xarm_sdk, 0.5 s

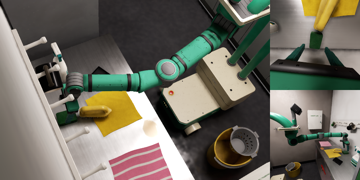R 921 -5 993, 25 -3 -97, 14 99 0, 92. Camera 985 541 2337, -28 -34 -90, -88 46 10
arm.set_servo_cartesian([921.4, -5.1, 993.4, 179.8, 14.8, 171.6])
arm.set_gripper_position(611)

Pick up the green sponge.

arm.set_servo_cartesian([921.4, -4.8, 944.8, 179.8, 14.8, 171.6])
